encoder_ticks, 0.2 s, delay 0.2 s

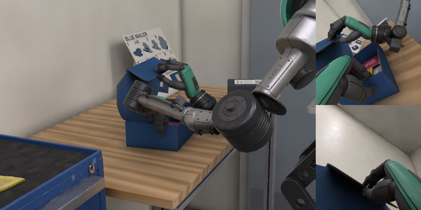R joints 35 19 -71 78 -109 -74 132, 540 1 206, 98 15 15, -15 -3 99, 0, tips 16 40 124, 21 53 125, 4 54 126, -13 53 122, -27 55 109. L joints 26 41 -32 91 100 -59 -67, 469 111 69, 9 -39 -92, -21 89 -40, 7, tips 15 -32 124, 21 -53 126, 4 -55 126, -13 -58 122, -27 -61 109. Torso joints 350. Base. Camera -140 1225 484, 47 -84 -26, -88 -48 -3
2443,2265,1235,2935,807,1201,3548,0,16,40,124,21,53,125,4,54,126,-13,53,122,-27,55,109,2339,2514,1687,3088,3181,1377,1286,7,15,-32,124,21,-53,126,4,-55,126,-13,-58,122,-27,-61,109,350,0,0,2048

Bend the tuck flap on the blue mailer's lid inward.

2448,2245,1230,2888,799,1186,3575,0,16,55,119,20,47,123,4,48,122,-12,49,120,-27,55,109,2338,2513,1688,3086,3183,1378,1286,0,18,-47,119,21,-43,122,4,-51,124,-12,-55,121,-28,-60,109,350,0,0,2048
